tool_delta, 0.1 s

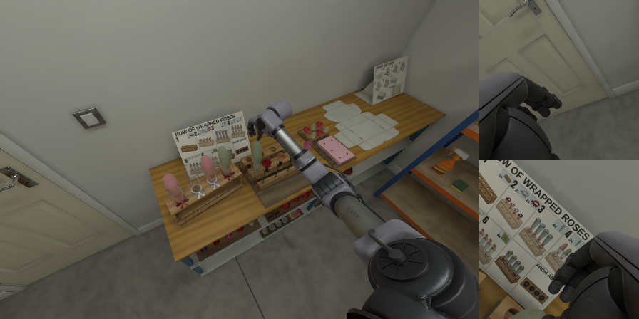R 76 620 625, 1 100 -2, -58 2 82, 23, tips 15 28 124, 22 66 125, 5 66 125, -11 40 65, -27 37 59. L -475 691 -131, 0 100 0, 74 0 -67, 96, tips 15 12 123, 26 -105 124, 5 -106 125, -16 -106 122, -40 -102 103. Base. Head -48 52. Camera 944, 0 79 61, 100 0 0

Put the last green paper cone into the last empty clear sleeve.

R499501516500500500501t500500500i500500500m500499500r500500500l500500499 L500500500 B500500500
